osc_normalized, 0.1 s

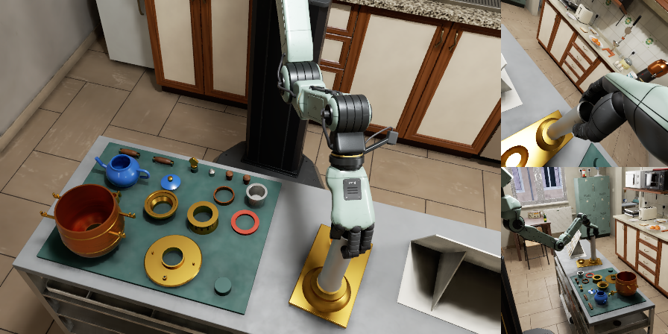R 726 359 275, -1 1 -100, 92 40 0, 44, tips 20 23 149, 31 87 150, 8 87 150, -13 52 67. Base. Camera 1274 299 1093, -61 -18 -77, -33 94 4

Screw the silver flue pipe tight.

[-0.003, -0.004, -0.001, 0.004, -0.004, -0.112, 0.49, 0.000, 0.000, 0.000, 0.000, 0.000, 0.000, 0.000, 0.000, 0.000, 0.000, 0.000, 0.000, 0.000, 0.000, 0.000]
